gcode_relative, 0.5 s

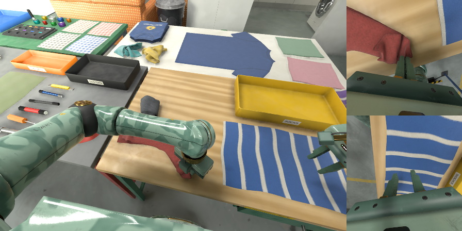R 354 -375 982, 0 0 -100, 95 31 0, 33. L 302 -21 889, -4 -6 -100, -57 -82 8, 2. Base. Head 10 52. Camera 127 13 1405, 61 11 -79, 17 -99 0

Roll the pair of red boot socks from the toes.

T2 G91 G1 X14.8 Y20.0 Z12.3 A-12.2 B8.0 C-1.1 S5.1
